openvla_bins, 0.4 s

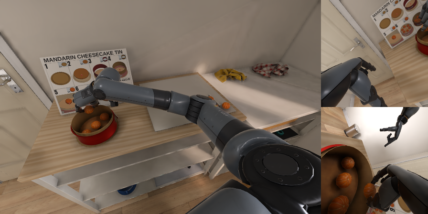R -344 2 605, -34 34 88, -87 25 -43, 22, tips 17 20 123, 26 71 125, 6 45 64, -14 42 57. L -577 136 387, 0 73 68, 47 60 -64, 66, tips 17 11 123, 28 -100 125, 6 -44 75, -13 -40 67. Base. Head -28 43. Camera 517, 0 -73 -68

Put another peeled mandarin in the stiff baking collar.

128 155 153 128 128 128 17 128 128 128 128 128 128 128 128 128 128 128 128 128 128 128 128 128 128 177 128 128 128 128 128 128 128 128 128 128 128 128 128 128 128 128 128
